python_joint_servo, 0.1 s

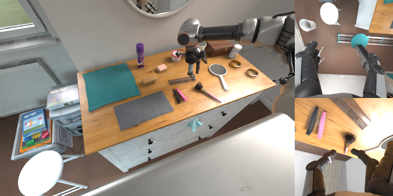R joints 93 56 -109 101 93 -96 99, 515 -449 116, -33 -22 -92, 58 -81 -2, 38, tips 0 -29 145, 23 102 129, 0 26 146, -23 102 129. L joints 22 118 -7 120 -59 91 -67, 324 429 388, 0 0 -100, 0 -100 0, 126, tips 0 76 145, 23 -74 147, 0 -74 147, -23 -74 147. Torso joints 870. Base. Head -20 55. Camera 118 -25 630, 54 -20 -82, -35 -94 0
right.servo_j([1.628, 0.980, -1.911, 1.770, 1.627, -1.678, 1.729])
right.gripper.move(0.038)
right.move_thumb(0.000, -0.029, 0.145)
right.move_index(0.023, 0.102, 0.129)
right.move_middle(0.000, 0.026, 0.146)
right.move_ring(-0.023, 0.102, 0.129)
left.servo_j([0.384, 2.062, -0.127, 2.091, -1.032, 1.585, -1.174])
left.gripper.move(0.126)
left.move_thumb(0.000, 0.076, 0.145)
left.move_index(0.023, -0.074, 0.147)
left.move_middle(0.000, -0.074, 0.147)
left.move_ring(-0.023, -0.074, 0.147)
torso.move(0.870)
base.move(0.000, 0.000, 0.000)
head.move(-0.356, 0.959)

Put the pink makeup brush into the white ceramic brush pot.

right.servo_j([1.587, 0.995, -1.914, 1.682, 1.633, -1.661, 1.780])
right.move_index(0.023, 0.103, 0.129)
right.move_middle(0.000, 0.027, 0.146)
right.move_ring(-0.023, 0.103, 0.129)
left.servo_j([0.387, 2.061, -0.131, 2.091, -1.034, 1.587, -1.176])
